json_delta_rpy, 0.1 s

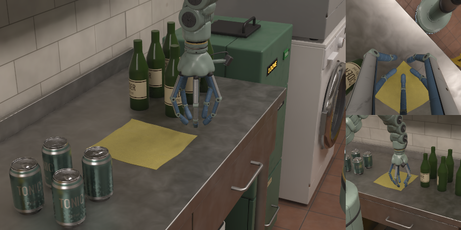R 553 -31 52, -1 0 -100, 21 98 0, 48, tips 0 -38 192, 25 -8 192, 16 21 192, -16 21 192, -25 -8 192. Camera -25 1277 711, 40 -82 -41, -90 -44 0

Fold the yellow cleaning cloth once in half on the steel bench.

{"arm": {"position": {"x": 0.1, "y": 0.5, "z": -5.7}, "grip": 0.20, "thumb": {"thumb_x": 0.0, "thumb_y": 3.8, "thumb_z": 0.0}, "index": {"index_x": -1.8, "index_y": 0.3, "index_z": 0.0}, "middle": {"middle_x": -1.4, "middle_y": -1.3, "middle_z": 0.0}, "ring": {"ring_x": 2.4, "ring_y": -1.3, "ring_z": 0.0}, "little": {"little_x": 1.8, "little_y": 0.3, "little_z": 0.0}}}
